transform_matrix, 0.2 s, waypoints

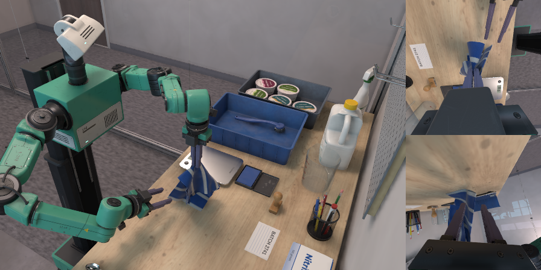R 470 -90 977, 15 88 -46, -91 30 29, 37. L 549 -15 1103, 0 0 -100, -100 0 0, 3. Camera 936 -700 1807, -38 71 -60, 87 49 3
right matrix: -0.391 -0.908 0.149 0.470 -0.372 0.305 0.877 -0.090 -0.842 0.288 -0.457 0.977; gripper: 0.037
left matrix: -0.001 -1.000 -0.004 0.549 -1.000 0.001 0.001 -0.015 -0.001 0.004 -1.000 1.103; gripper: 0.003

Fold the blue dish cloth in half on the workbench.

right matrix: -0.399 -0.903 0.158 0.470 -0.354 0.311 0.882 -0.087 -0.846 0.296 -0.444 0.976
left matrix: -0.001 -1.000 -0.005 0.550 -1.000 0.001 0.001 -0.015 -0.001 0.005 -1.000 1.103; gripper: 0.000
